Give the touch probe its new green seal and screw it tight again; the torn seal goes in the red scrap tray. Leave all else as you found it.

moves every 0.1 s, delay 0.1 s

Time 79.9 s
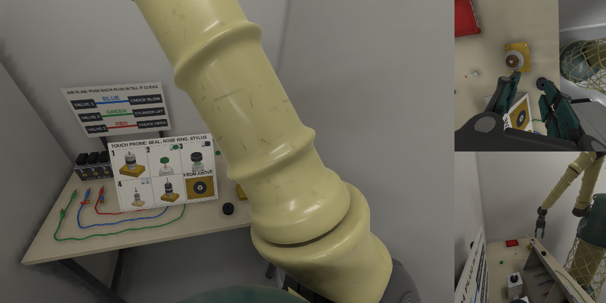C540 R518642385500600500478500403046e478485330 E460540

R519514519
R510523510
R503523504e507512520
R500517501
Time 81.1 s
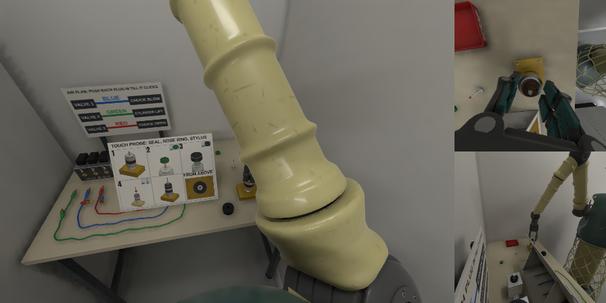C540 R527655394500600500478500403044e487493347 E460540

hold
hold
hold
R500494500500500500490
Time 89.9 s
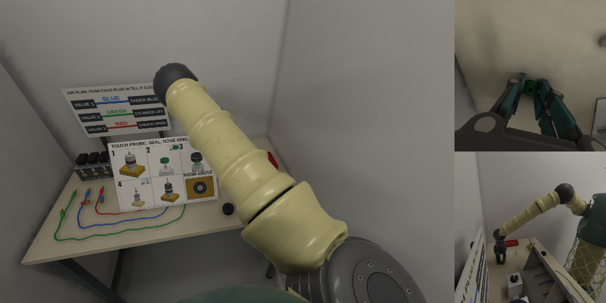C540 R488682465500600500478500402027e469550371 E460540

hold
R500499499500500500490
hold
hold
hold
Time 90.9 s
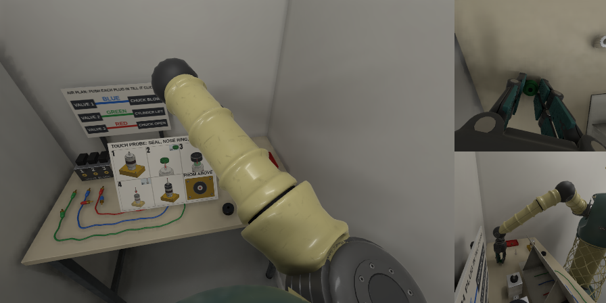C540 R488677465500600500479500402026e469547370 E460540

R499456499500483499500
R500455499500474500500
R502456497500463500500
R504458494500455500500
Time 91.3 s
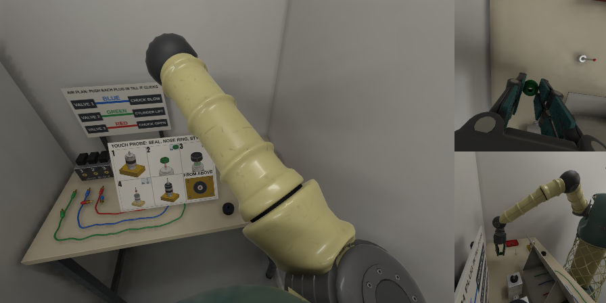C540 R488658465500600500510500401026e470534366 E460540

R507462486500452500500e520457489
R512470475500451500500
R517481467500450500500
R521491462500449499500
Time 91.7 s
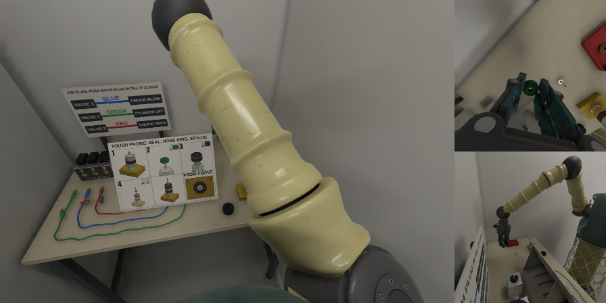C540 R492643457500600501574501433026e480515362 E460540

R522498460500449499500
R520499461499450500500
R520499461499450500500
R521500461500450500500
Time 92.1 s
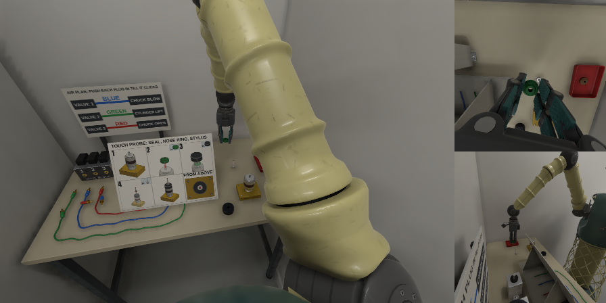C540 R501642440500600500600500503026e498497358 E460540

R522500460500450500500
R522499460500450499500
R521499460500449499500
R520500461500450500500
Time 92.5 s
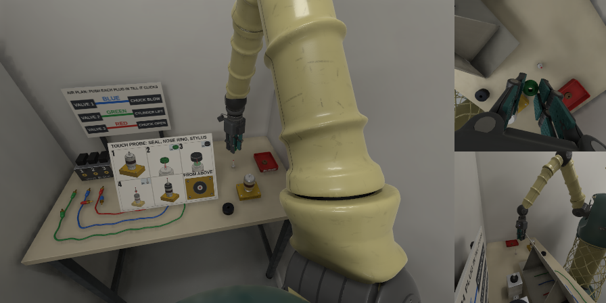C540 R511642423500600501570500572026e520486355 E460540

R520500461499451500500
R521500461499453499500e539489489
R521500461500459499500e533489487
R519500462500468500500e529491488
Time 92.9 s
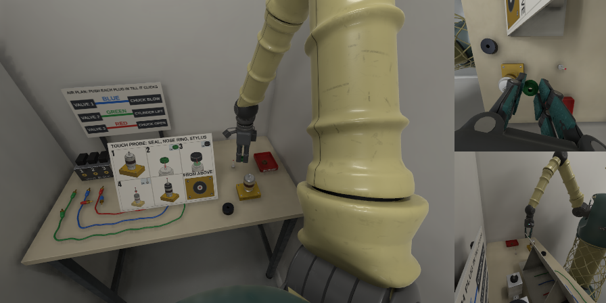C540 R520642406500600500504500600026e540480351 E460540

R516505468500478500500
R513511477499487500500
R507513488499494499500
R502511496
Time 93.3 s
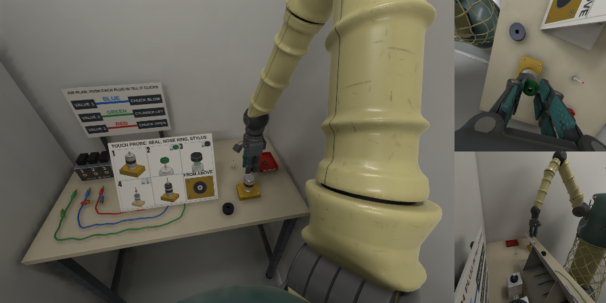C540 R526645394499600500475500597026e549478348 E460540

R500506499
hold
hold
hold
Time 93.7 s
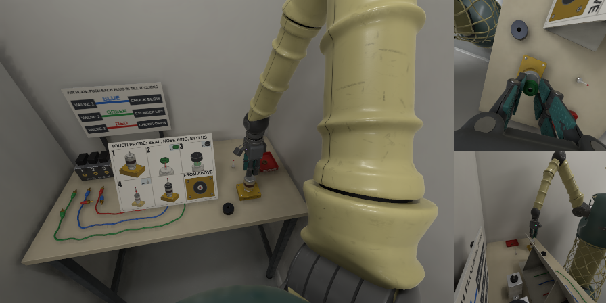C540 R527647394500600500474500597026e548479350 E460540

hold
hold
R499500499
R498500499
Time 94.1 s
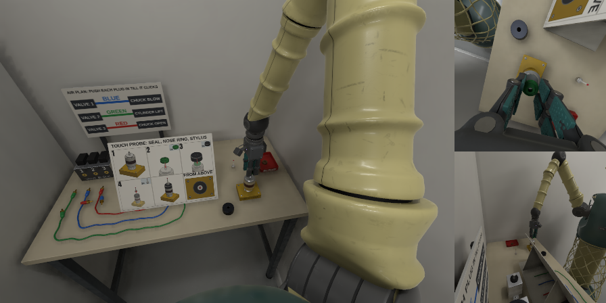C540 R527648394500600500474500597026e548479350 E460540

hold
hold
R500499500
hold
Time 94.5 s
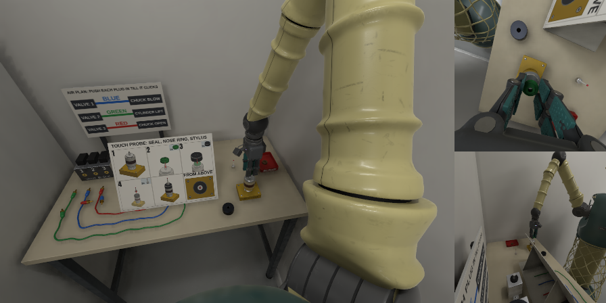C540 R526648394500600500474500597026e547479350 E460540

R500500500
R500502499
R500503499
R501504499
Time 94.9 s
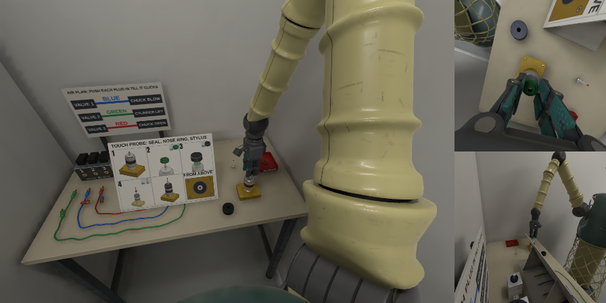C540 R526648394500600500474500597026e547480350 E460540

R500504500
R500505500
R500505500
R499504499
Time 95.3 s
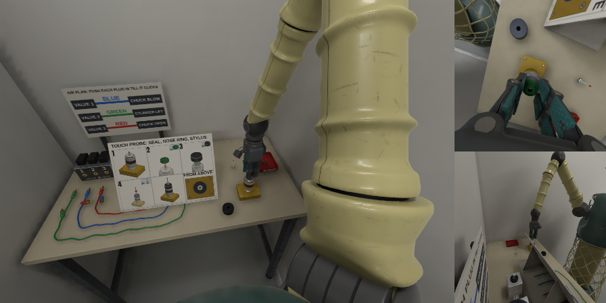C540 R527650394500600500474500597026e547481352 E460540

R499504499
R499505499
R499506500
R499505500
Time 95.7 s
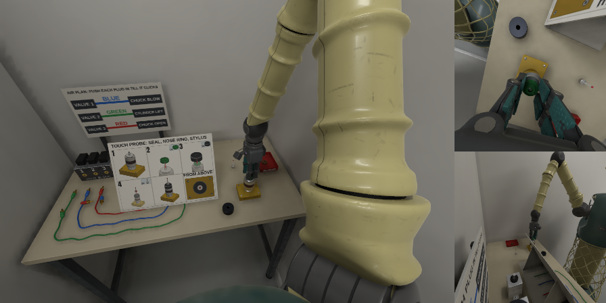C540 R527652394500600500474500597026e545482353 E460540

R499505499
R499505499
R499504499
hold
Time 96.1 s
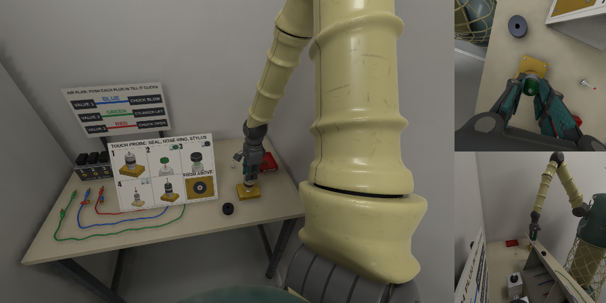C540 R526655394500600500474500597026e544484355 E460540

hold
R500499499
hold
hold
hold
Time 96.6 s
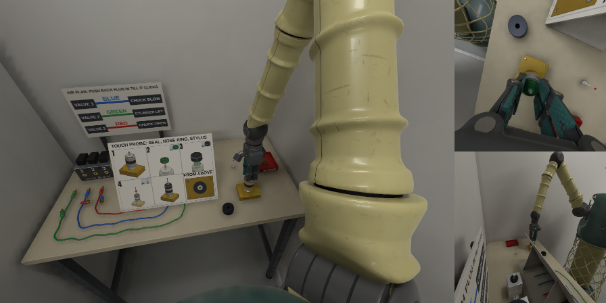C540 R527655394500600500474500597026e545484355 E460540

R499500500500500500515
hold
hold
hold
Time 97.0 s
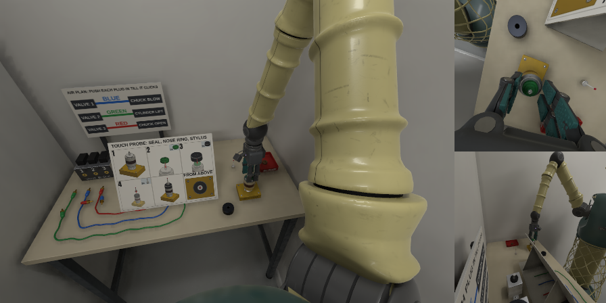C540 R527655394500600500474500597042e545484355 E460540

hold
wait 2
R500492499
R499483499
R496475496
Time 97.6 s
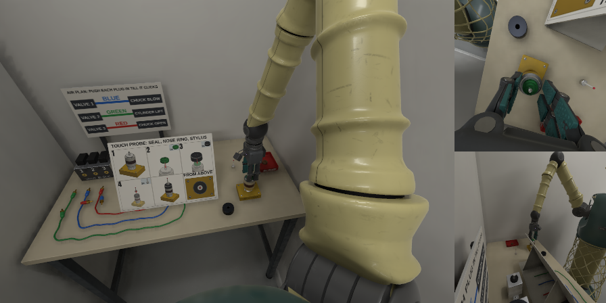C540 R527653394500600500474500597042e545483354 E460540

R492473491500500500524
R482480481
R471491470
R464499465
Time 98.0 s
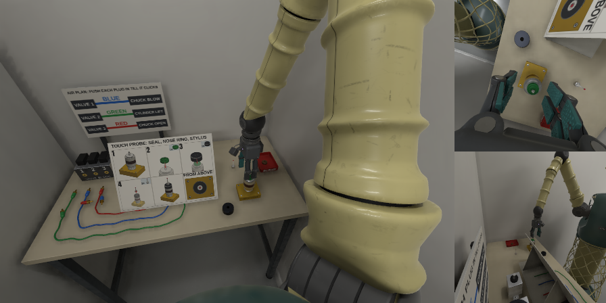C540 R521643388500600500474500597066e545476346 E460540

R461502461
R466510465
R474521472
R484537484
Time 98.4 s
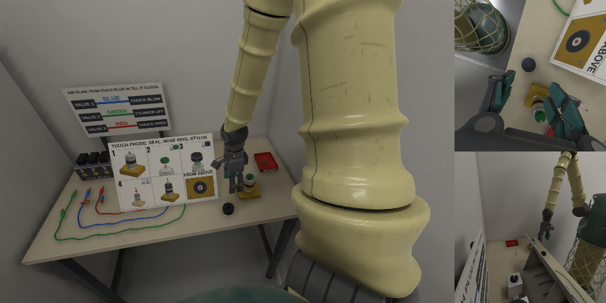C540 R506646373501600500474500597066e528473341 E460540

R493549494
R498549499
R500542499
R500530499
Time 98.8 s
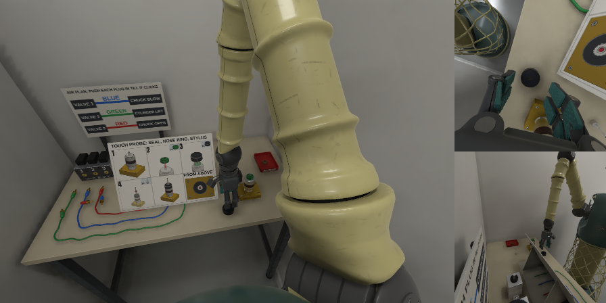C540 R503666370500600499474501597066e513486353 E460540

R500519499
R500510500
hold
hold
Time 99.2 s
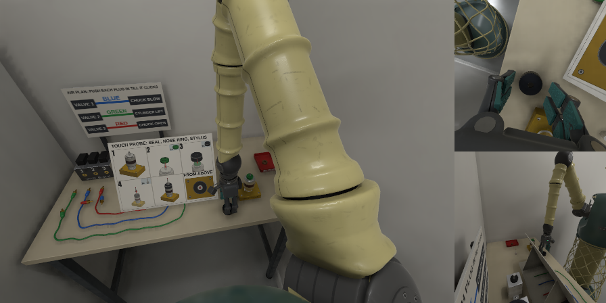C540 R503674370500600500474500597066e508495360 E460540

R500499499
hold
hold
R499507500
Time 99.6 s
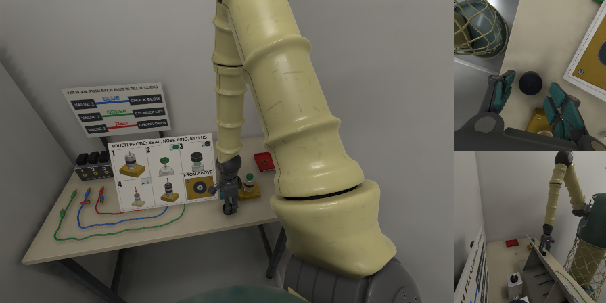C540 R503673370500600500474500597066e508495360 E460540

R499513500
R499515500
R500514500
R500511500
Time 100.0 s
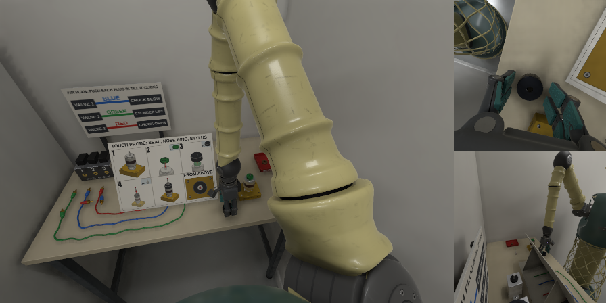C540 R503679370500600500474500597066e505499363 E460540

R500507500
R500503500
hold
hold
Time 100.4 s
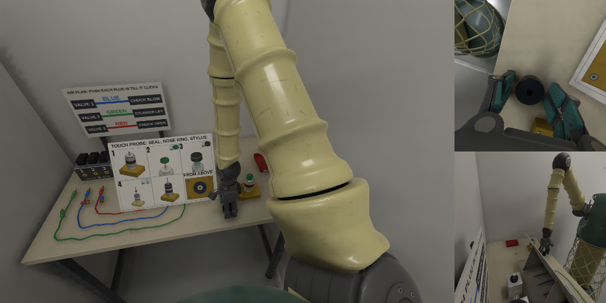C540 R503681370500600500474500597066e503503365 E460540

R500500499500500500460
R500500500500500500460
R500499500500500500460
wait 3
R500500500500500500460
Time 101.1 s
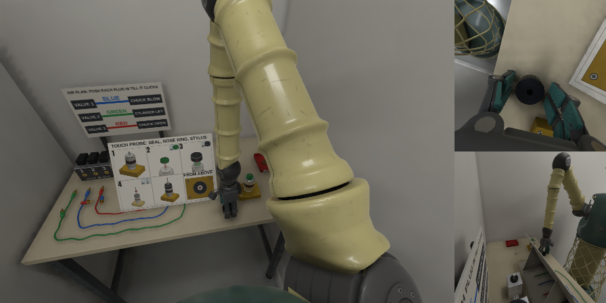C540 R503681370500600500474500597064e503503365 E460540

R500500500500500500460
R500500500501500500490
R499500500501500500490
R499500499500500500490
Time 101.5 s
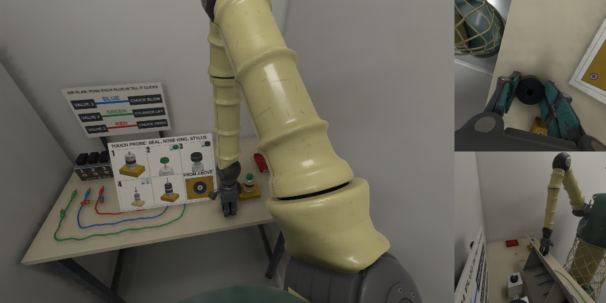C540 R503681370500600500474500597047e503503365 E460540

hold
hold
R500500500
hold
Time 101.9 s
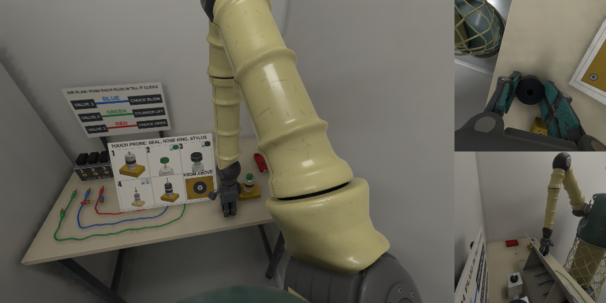C540 R503681370500600500474500597047e503503365 E460540

hold
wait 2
R501500500
hold
hold
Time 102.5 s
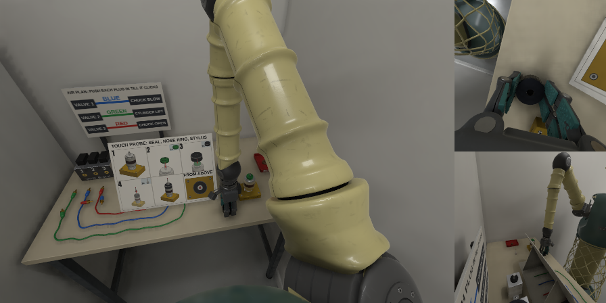C540 R503681370500600500474500597047e503503365 E460540

hold
R500493500
R500483499
R500470499
R500459499
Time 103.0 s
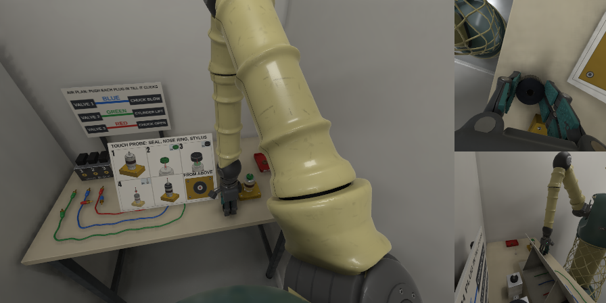C540 R503678370500600500474500597047e505500363 E460540

R500451499
R500448500
R503448503
R509452509e539467467
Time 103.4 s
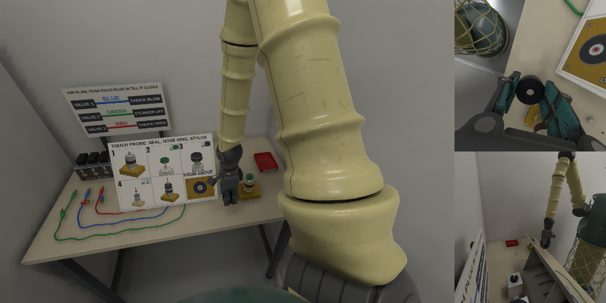C540 R503658370500600500474499597047e517482350 E460540

R519464520e541479480
R528479529e542492494
R534491536e541502505
R536498538e536507511
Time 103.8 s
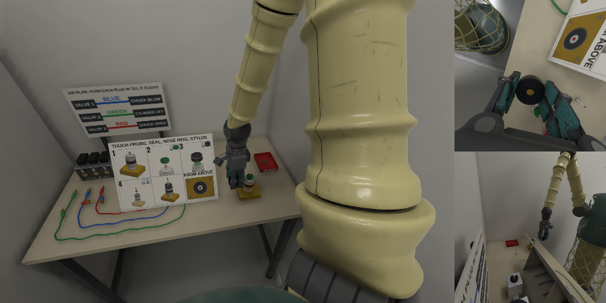C540 R511642378500600500474500597047e535472341 E460540

R532502533e528510513
R526506525e519511513
R516514515e505513515
R506520508e495514518
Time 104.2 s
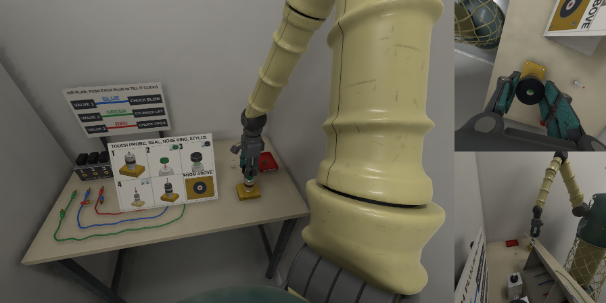C540 R525643392500600499474500597047e549476346 E460540

R501518503e491512515
R500511501e493507509
R500505499
hold
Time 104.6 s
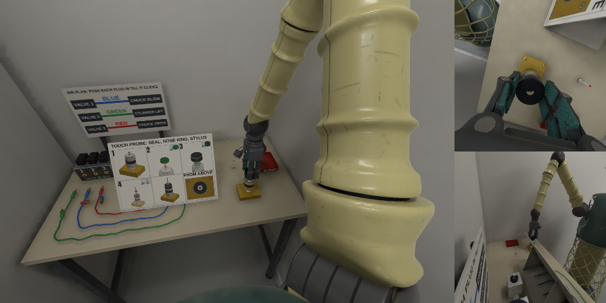C540 R527651394500600500474500597047e547481352 E460540

hold
hold
R499501499
R499502499
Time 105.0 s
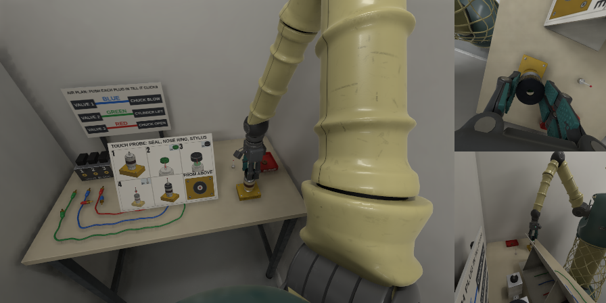C540 R527651394500600500474500597047e547482352 E460540

R499503499
R499503500
R499504500
R500504499
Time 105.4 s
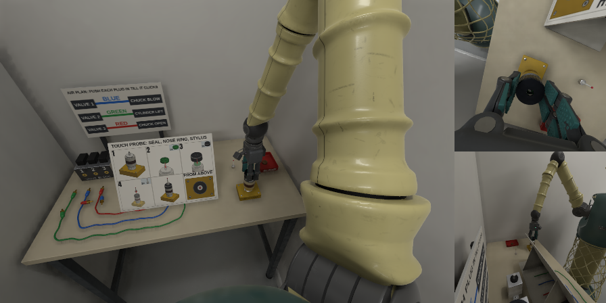C540 R526653394500600500474500597047e546483353 E460540

R500503499
R500503499
R499504500
R499504500
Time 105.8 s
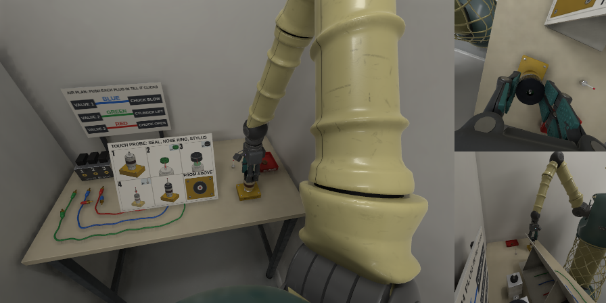C540 R526654394500600500474500597047e545484355 E460540

hold
hold
R499502499500522500500
R500502499500545500500
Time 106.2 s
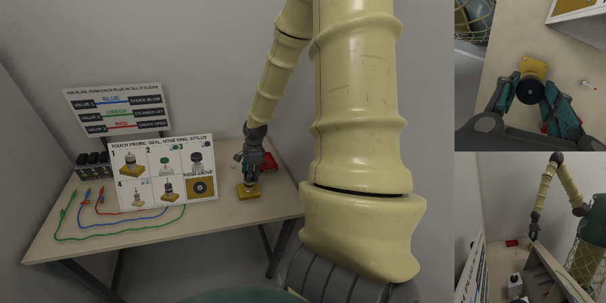C540 R526655394500600500478500598047e545484356 E460540

R499502499500554500500
R499502499500555500500
R499502500499555500500
R499502500499555500500
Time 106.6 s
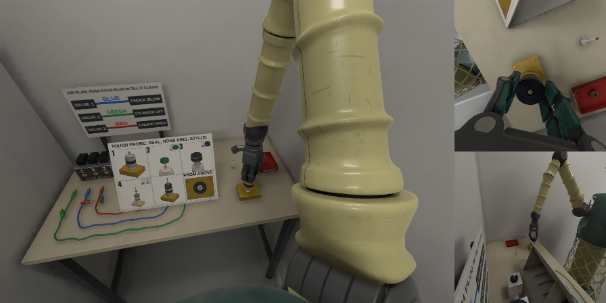C540 R526655394500600500554500584047e535483355 E460540

R499502500499555500500
R499502500499555500500
R499502500499555500500
R499502500499555500500e469505498
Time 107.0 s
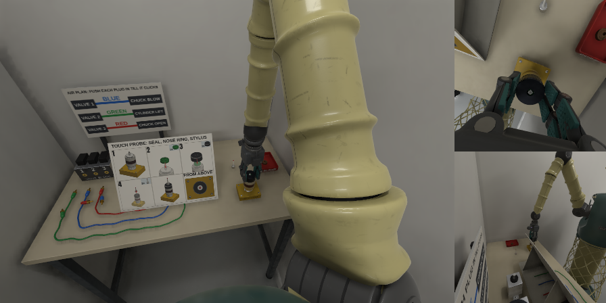C540 R526655394500600501599500517047e524484353 E460540

R499502500499555500500
R499502500499555500500
R499502500500555500500
R499502500500555500500e462511496
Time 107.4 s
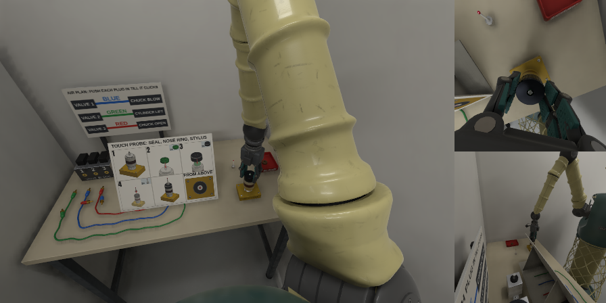C540 R526655394500600500580500440047e510485352 E460540

R499502500500555500500
R499502500500554500500e458516495
R500502500500555500500
R500502500500555500500
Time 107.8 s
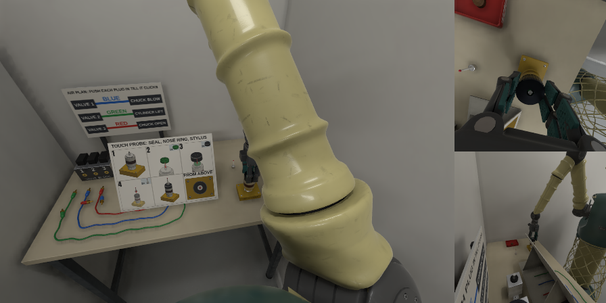C540 R526655394500600500511500401047e494490349 E460540

R500502500500555500500e456524494
R500502500499554500500
R499502500499555500500
R500502500499555500500e467525494
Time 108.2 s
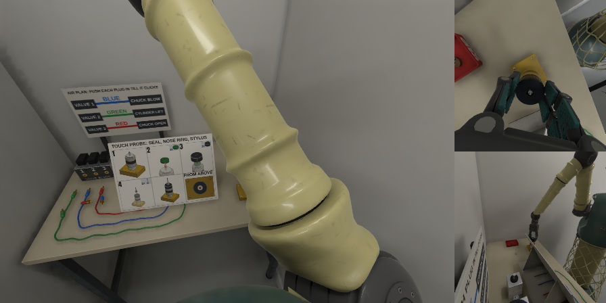C540 R527655394500600500435500424047e476499346 E460540

R500502500499555500500
R500502500499551500500
R500499500499532501500e485512498
R500497499500512501500
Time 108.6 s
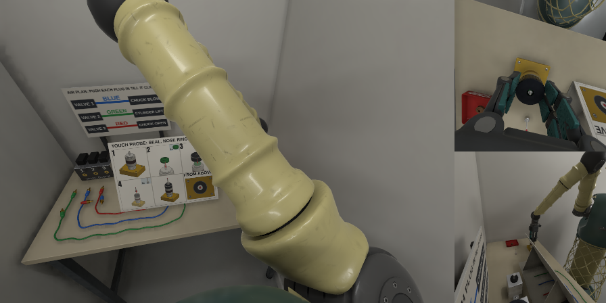C540 R527655394500600500401501489047e464507343 E460540

R500496499
hold
hold
R499499500500499501514
R499501500500494500500
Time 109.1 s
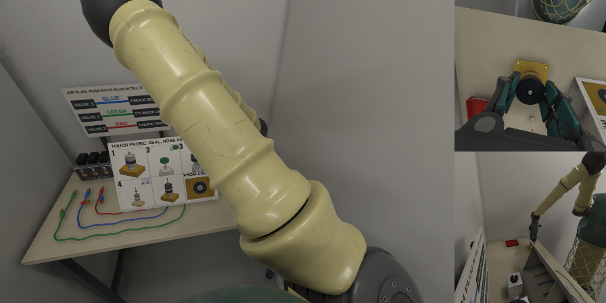C540 R526655393500600500400500494047e462509342 E460540

R500501499500476500500
R500501499500457500500
R501500500500448500500e527481507
R500500500500446500500
